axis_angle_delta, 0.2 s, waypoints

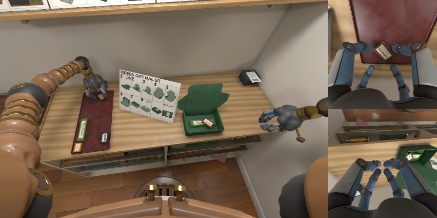R 485 -562 195, 22 28 -93, 56 75 36, 18, tips 0 -19 179, 18 0 178, 0 19 178, -19 0 179. L 795 508 61, 0 0 -100, -82 57 0, 81, tips 0 51 179, 50 0 178, 0 -50 178, -49 0 178. Base. Head 1 57. Camera 106 0 923, 54 1 -84, 2 -100 0

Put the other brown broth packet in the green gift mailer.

right position: 0.0 0.0 0.0; gripper: 1.9; thumb: 0.0 0.0 0.0; index: 0.0 0.0 0.0; middle: 0.0 0.0 0.0; ring: 0.0 -0.1 0.0
left position: 0.0 0.1 -2.2; gripper: 8.2; thumb: 0.0 0.1 0.0; index: 0.1 0.0 0.0; middle: 0.0 -0.1 0.0; ring: -0.1 0.0 0.0
base: 0.0 0.0 0.0
